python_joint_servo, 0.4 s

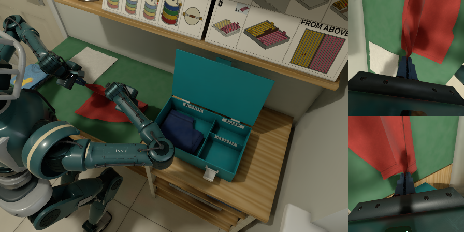R joints 81 56 -81 132 64 -85 -23, 423 -179 843, 43 6 -90, 89 13 44, 3. L joints 102 28 -88 134 78 -99 23, 357 75 897, 44 6 -89, -88 -13 -45, 3. Torso joints 255. Base. Camera -10 -695 1679, 48 33 -82, 57 -82 1
right.servo_j([1.418, 0.980, -1.405, 2.304, 1.116, -1.479, -0.397])
right.gripper.move(0.003)
left.servo_j([1.779, 0.486, -1.542, 2.333, 1.365, -1.720, 0.400])
left.gripper.move(0.003)
torso.move(0.255)
base.move(0.000, 0.000, 0.000)

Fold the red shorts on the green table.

right.servo_j([1.373, 1.013, -1.432, 2.380, 1.046, -1.467, -0.346])
right.gripper.move(0.000)
left.servo_j([1.724, 0.443, -1.584, 2.411, 1.352, -1.710, 0.529])
left.gripper.move(0.000)
torso.move(0.257)
